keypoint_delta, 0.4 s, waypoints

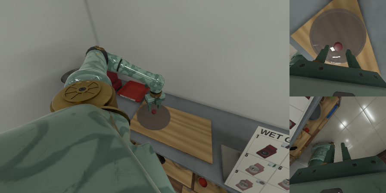R 539 453 -223, 0 100 0, 52 0 -85, 22. L 61 505 427, 1 100 0, 93 -1 37, 55. Base. Head 64 43. Camera 598, 0 68 73, 100 0 0

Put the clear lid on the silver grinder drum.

R500500500 L500534502
